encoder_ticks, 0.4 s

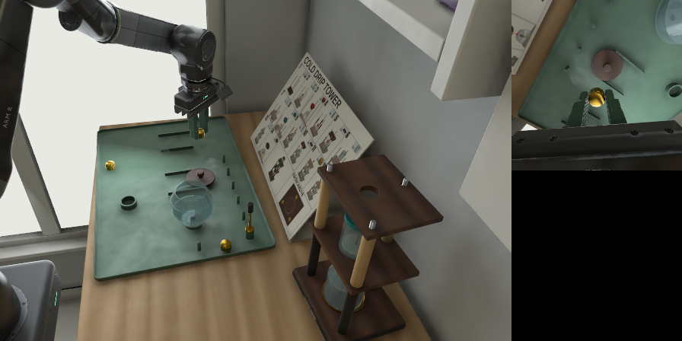R joints -48 47 69 2 62 -87, 496 398 142, -1 4 -100, -73 -69 -3, 25. Torso joints 511. Base. Camera 416 -498 734, 19 76 -62, 97 -22 3
1502,2581,2838,2073,2753,1064,25,511,0,0,2048

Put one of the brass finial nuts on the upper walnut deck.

1612,2483,2869,2110,2814,826,1,511,0,0,2048
